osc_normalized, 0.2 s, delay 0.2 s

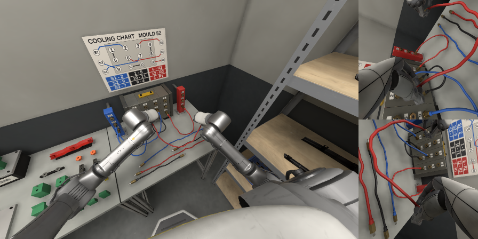R 567 -328 145, 36 -46 -81, 78 62 0, 0, tips 18 39 122, 19 61 124, 7 48 69, -11 45 62. L 658 -19 164, 47 20 -86, -44 90 -3, 0, tips 18 -40 122, 19 -61 124, 7 -49 68, -11 -46 60. Base. Camera 132 -27 713, 65 -22 -73, -32 -95 0

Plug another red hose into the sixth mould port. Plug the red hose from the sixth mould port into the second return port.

[0.000, 0.000, 0.000, 0.000, 0.000, 0.000, 1.00, 0.000, 0.000, 0.000, 0.000, 0.000, 0.000, 0.000, 0.000, 0.000, 0.000, 0.000, 0.000, 0.108, -0.007, -0.059, -0.004, -0.003, -0.120, 1.00, 0.000, 0.000, 0.000, 0.000, 0.000, 0.000, 0.000, 0.000, 0.000, 0.000, 0.000, 0.000, 0.000, 0.000, 0.000]
